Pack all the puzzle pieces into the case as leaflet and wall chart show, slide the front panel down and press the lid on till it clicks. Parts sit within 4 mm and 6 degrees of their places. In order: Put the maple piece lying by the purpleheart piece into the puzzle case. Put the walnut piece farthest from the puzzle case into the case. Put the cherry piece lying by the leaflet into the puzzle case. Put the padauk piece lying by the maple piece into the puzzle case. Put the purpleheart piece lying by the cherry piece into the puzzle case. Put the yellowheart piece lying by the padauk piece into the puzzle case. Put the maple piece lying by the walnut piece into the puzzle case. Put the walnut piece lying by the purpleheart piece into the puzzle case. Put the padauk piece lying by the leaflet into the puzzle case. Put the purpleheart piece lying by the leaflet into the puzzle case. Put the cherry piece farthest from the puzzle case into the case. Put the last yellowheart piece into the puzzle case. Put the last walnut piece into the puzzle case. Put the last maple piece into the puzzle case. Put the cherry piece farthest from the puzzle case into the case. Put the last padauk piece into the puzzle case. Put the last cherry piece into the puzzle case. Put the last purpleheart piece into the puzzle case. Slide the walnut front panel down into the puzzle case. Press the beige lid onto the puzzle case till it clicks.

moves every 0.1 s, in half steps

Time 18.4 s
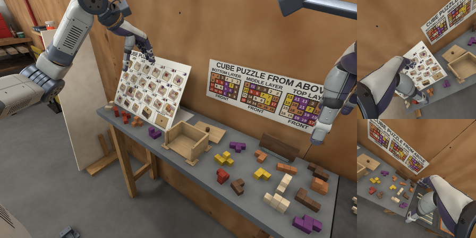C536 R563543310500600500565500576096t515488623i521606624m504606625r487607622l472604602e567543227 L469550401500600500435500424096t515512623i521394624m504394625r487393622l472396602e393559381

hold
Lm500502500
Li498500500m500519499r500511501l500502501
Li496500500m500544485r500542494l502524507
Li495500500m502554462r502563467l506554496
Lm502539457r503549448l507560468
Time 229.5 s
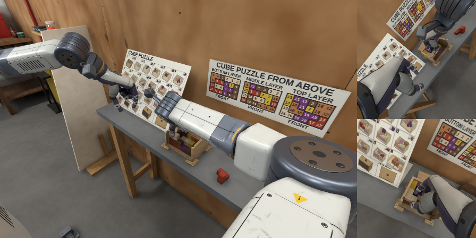C536 R500607379477596517563501578011t516528624i516566625m506544566r490542558l478541553e544549284 L458581380500600500413500450017t515476625i516431625m506456574r490460566l479461560e354547372

R500460500t500499500m500498504r500497504l501499504
R500474500i499501500m500498504r500497504l500500503
Rm500500502r500499503l500500503
Rt500499500m500500502r500500502
Rm500500502r500500502
R503498498t500495500i500504500m500500502r500500502l501500501
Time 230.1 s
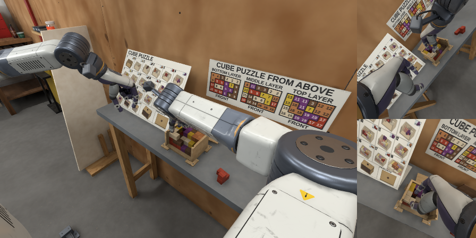C536 R500603379477596517563501578012t515527624i515567625m506542571r490539564l478540558e544547284 L458581380500600500413500450017t515476625i516431625m506456574r490460566l479461560e354547372

R515490494m500501502
R536484489501498497500r500501501l500500501
R565490482499496496500m500501502r500501501e533482463
R589504474497494495500l500499501
R606512468495492493500
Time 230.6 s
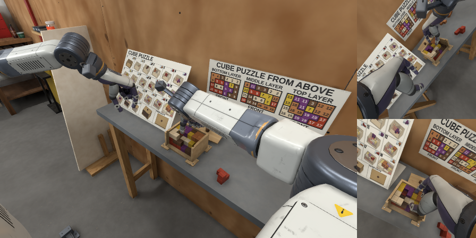C536 R512601376479596516561500580019t515523624i515571625m506543573r490540566l478539559e550544277 L458581380500600500413500450017t515476625i516431625m506456574r490460566l479461560e354547372

R617514465494490492500m500501501
R619514464495490489500e537494441
R617514465495490489500e532490444
R617512465495488489500e528492446 Le500494500
R617514465493488490500
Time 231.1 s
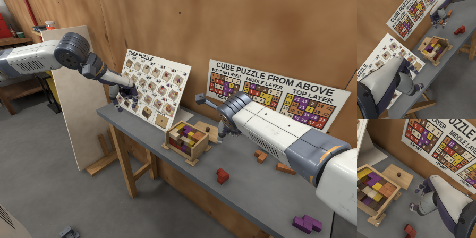C536 R543605366486599509553499585020t515523624i515571625m506543574r490540566l479539560e559543261 L458581380500600500413500450017t515476625i516431625m506456574r490460566l479461560e354547372

R617512465493488490500 L500498500
R619516464494488487500
R618512467495490489500e512502468
R617514465495490489500e509502474
R615512466496490491500
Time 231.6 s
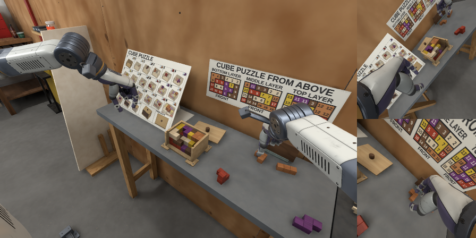C536 R575608357495600503544500590020t515523624i515571625m506543574r490540566l479539560e563544252 L458580380500600500413500450017t515476625i516431625m506456574r490460566l479461560e354546372

R606514468496492491500
R588520473497494492500
R568526479
R541534489499498498500
R517534496499498498500
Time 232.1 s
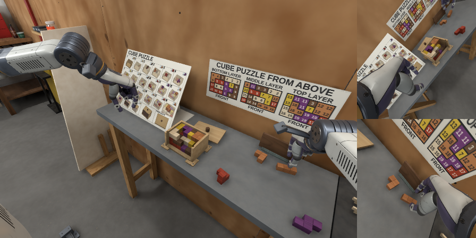C536 R596614350499600500539500592020t515523624i515571625m506543574r490540566l479539560e563550250 L458580380500600500413500450017t515476625i516431625m506456574r490460566l479461560e354546372

R503522501
R500506500
hold
hold
R500514500
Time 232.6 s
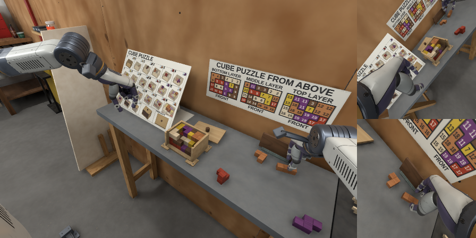C536 R596617350500600500539500592020t515523624i515571625m506543574r490540566l479539560e563551251 L458580380500600500413500450017t515476625i516431625m506456574r490460566l479461560e354546372

R500528500t500504500i500495500
R500532500e496508505
R500524500i500495500
R500514500t500503501i500495500
Ri500495500
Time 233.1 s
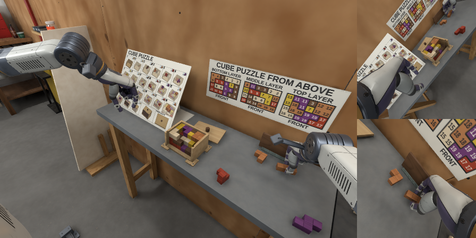C536 R596623350500600500539500592013t515527624i515566626m506543574r490540566l479539560e562554252 L458580380500600500413500450017t515476625i516431625m506456574r490460566l479461560e354546372

Rt499504500i500495500
Rt499506500i500494500
Ri501494500
Rt501503499i501496499
R500496500t501507497i501493497m500500497r500500498l501501498
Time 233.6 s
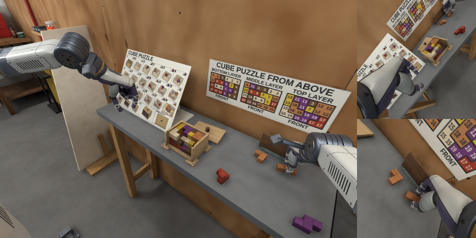C536 R596623350500600500539500592008t515529625i516561626m506544574r490540566l479539560e562554252 L458580380500600500413500450017t515476625i516431625m506456574r490460566l479461560e354546372

R498476501r500500497
R491450501500502500500t501510498i501492498m500500497l501500497
R458440510500504500500m500500497r500500497l500500498
R422446518500506500500
R391460525500510500500i501491497m500500497r500500497l500500498e501458504
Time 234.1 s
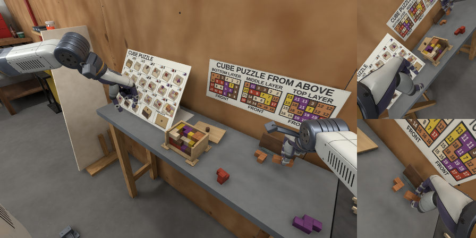C536 R588612352500600500541500591007t515531625i515561626m506544570r490540562l479540556e564547250 L458580380500600500413500450017t515476625i516431625m506456574r490460566l479461560e354546372

R380472527500512500500
R374478529500512500500t501508498m500500497r500501498l500501498
R374480529498514501500
R372478530498516501500e479484554
R372478530498516501500m500500499r499501499l500501499e473480560
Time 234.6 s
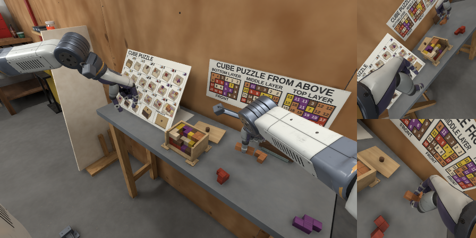C536 R555606359501600500552500586007t515530625i515560626m506544566r491541559l479540554e561541258 L458580380500600500413500450017t515476625i516431625m506456574r490460566l479461560e354546372

R372478530500516500500e468482563
R374480529500514500500e461486571
R377480529499512503500e453488576
R381482529498512501500e448490575
R395488524500510500500e451492563
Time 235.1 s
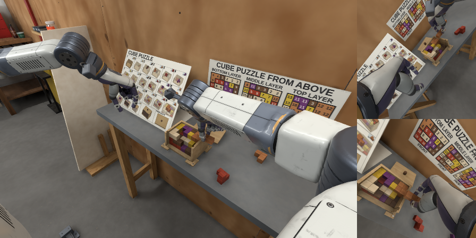C536 R523601367500600500562500578007t515530625i515560626m507544566r490542559l478541553e550537277 L458581380500600500413500450017t515476625i516431625m506456574r490460566l479461560e354546372

R416494519500506500500
R448510512
R477526506
R496522501
hold
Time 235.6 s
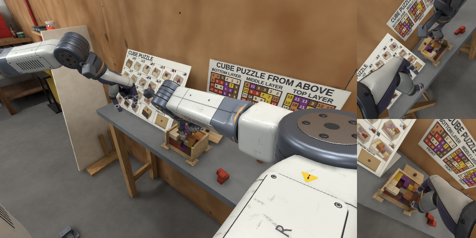C536 R511603370500600500564500577007t515530625i515560626m507544566r490542559l478541553e543539284 L458580380500600500413500450017t515476625i516431625m506456574r490460566l479461560e354546372

R500500500
hold
R500500500500502500500
R503504501498502501500
R503510501
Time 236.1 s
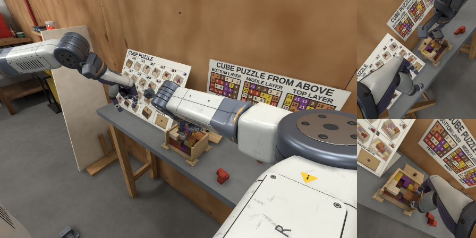C536 R511604370500600500565500576007t515530625i515560626m507544566r490542559l478541553e543539285 L458580380500600500413500450017t515476625i516431625m506456574r490460566l479461560e354546372

R503522501
R500530500
R502530499
R505522497
R505516497
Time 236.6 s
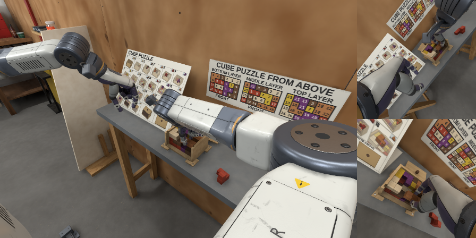C536 R511610370500600499565501576007t515530625i515560626m507544566r490542559l478541553e543543284 L458580380500600500413500450017t515476625i516431625m506456574r490460566l479461560e354546372

R501514497
R500510500
R502504503
hold
hold
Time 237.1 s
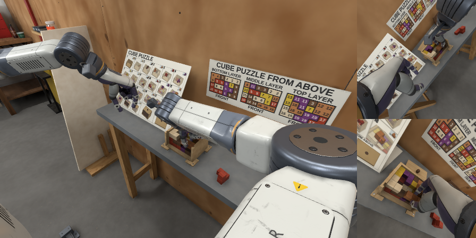C536 R512612370500600499565501576007t515530625i515560626m507544566r490542559l478541553e543545285 L458580380500600500413500450017t515476625i516431625m506456574r490460566l479461560e354546372

hold
R500498500t500504499i501496499
Rt501500500i500499500
R500496500t500498500i500502500
R500496500t500496500i499504500
R500484500t500495500i500507500m500500502r500500502l500499501e501484502
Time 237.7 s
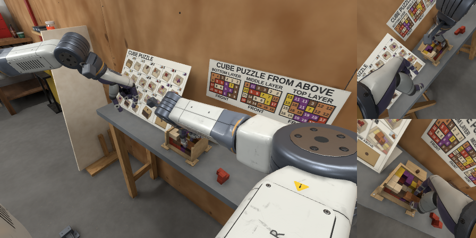C536 R512611370500600499565501576012t515527625i515563626m507544566r490542559l478541553e543544284 L458580380500600500413500450017t515476625i516431625m506456574r490460566l479461560e354546372

R500470500t500498500m500499505r500500503l500500502
R500460500i500503500m500499505r500500504l501498505
R500460500t500501500m500500505
R500474500m500500502r500500502
Rm500500502r500500502l500500502
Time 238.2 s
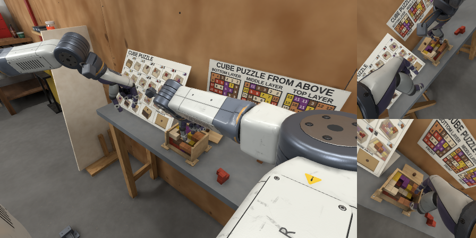C536 R512603370500600499565501576015t515526625i515568626m507543572r490541563l479539558e544539284 L458580380500600500413500450017t515476625i516431625m506456574r490460566l479461560e354546372

Rm500500502
hold
R499500498t499507500i500493500r500499502
R495498493504498495500
R489496488511494488500t500507499i501493499r500499501
R485508481521490478500t500506499i500494499
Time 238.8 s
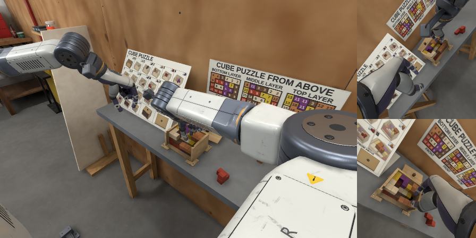C536 R511603369504600503563496577005t515532625i516561626m507543574r490540566l478539559e544539283 L458580380500600500413500450017t515476625i516431625m506456574r490460566l479461560e354546372

R480522478528486471500t501505499i501495499m500500499r500500499e500504500
R478532476533484463500t500503500i500497500m499500500r501500500e496512505
R477534477538484459500t500502499i500498499r500500499e490524514
R478538476538482459500t500499500i500501500m500500501r500500501e487544514 Le500500500
R480538478536482460500t500503499i500497499m500500499r500500499l500500499e490566507
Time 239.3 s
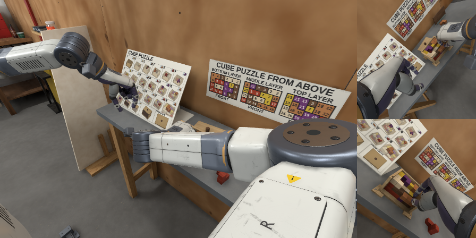C536 R507609364532588534544454577000t515537624i516556625m506543574r490540566l479539559e543544285 L458580380500600500413500450017t515476625i516431625m506456574r490460566l479461560e354546372

R482538481532484466500t500505499i500495499m500500497r500500497l500500497e490578502
R488536486528488473500i501495499l501500497e491574497
R495538493517494483500m500500497r500500497e496570488
R501536502508498490500t499497501i499504501m500500502r500500502l500500502e500560483
R508524509t500497501r500500502l500500502e503542483
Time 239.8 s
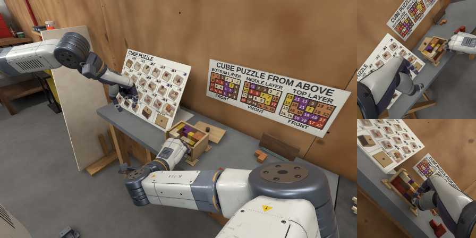C536 R505618362545571554525432569000t515540623i517553624m506543571r490540563l479539557e542562283 L458580380500600500413500450017t515476625i516431625m506456574r490460566l479461560e354546372

R511508512t500497501e505522487
R511500512m500500501r500500502l500500501e506514488
R508500509m500500501e505512489
R506502505e504508492
Re502504496
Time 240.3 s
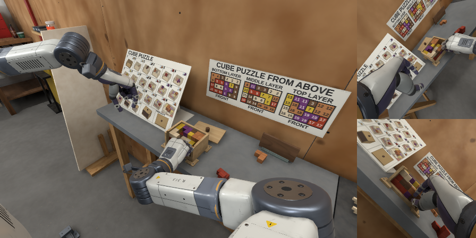C536 R507619364546571554525432569000t515537624i516556625m506543574r490540566l478539559e543566280 L458580380500600500413500450017t515476625i516431625m506456574r490460566l479461560e354546372

R496500498
R493496493e503514491
R490476490e509512484
R493458490
R493448490
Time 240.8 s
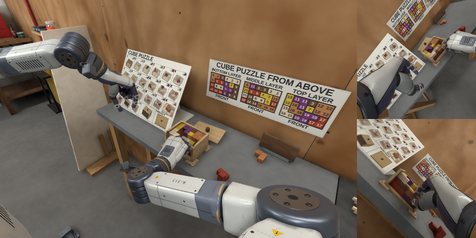C536 R505615363546571554525432569000t515537624i516557625m506543574r490540566l478539559e544568278 L458580380500600500413500450017t515476625i516431625m506456574r490460566l479461560e354545372

R494450492
R495468496
R497488499
hold
hold
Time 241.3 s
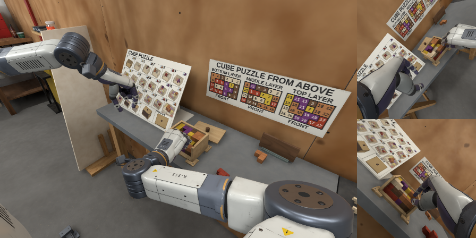C536 R505608362546571554525432569000t515537624i516557625m506543574r490540566l478539559e545565278 L458580380500600500413500450017t515476625i516431625m506456574r490460566l479461560e354546372

R505484497501498504500t500487500i499513500 L476498507500494500500
R513470491502498510500t500485500i499515500e524476481 L447496518500486500500
R530472479504500524500t500488500 L419492524500474500500
R543486470505500535500 L405492527500466500500
R554500465506500547500 L405492527500464500500
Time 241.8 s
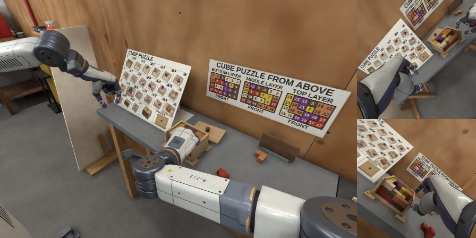C536 R511603357530577556537436567020t515523624i515571625m506544574r490540566l478539559e552562269 L440579386501600500425500434017t515476625i516431625m506456574r490460566l479461560e341543363

R557504466508498553500e551500399 L415492525501470502500
R555506467508498558500e546496395 L433494522499478503500
R552506466509498559500e537500392 L451496517498486501500
R550508467507500559500e530502392 L475498510
R550508467507500559500e520500399 L492500503
